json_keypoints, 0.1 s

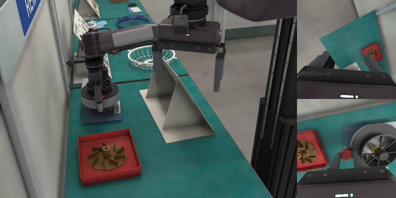R 491 -313 903, 0 0 -100, -16 -99 0, 35. L 344 238 1208, 0 0 -100, 82 -57 0, 110. Base. Camera 562 795 1514, -20 -84 -50, -97 26 -4
{"right": {"points": [491.3, -312.6, 1023.3, 495.6, -285.9, 903.2, 486.8, -339.7, 903.3]}, "left": {"points": [344.3, 237.7, 1327.9, 397.6, 200.3, 1208.0, 291.1, 274.8, 1207.9]}, "base": [0.0, 0.0, 0.000]}

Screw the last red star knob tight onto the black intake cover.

{"right": {"points": [490.5, -311.6, 1021.6, 495.4, -279.6, 901.5, 485.2, -344.3, 901.7]}, "left": {"points": [344.0, 237.5, 1328.0, 397.4, 200.2, 1208.1, 290.9, 274.6, 1208.0]}}
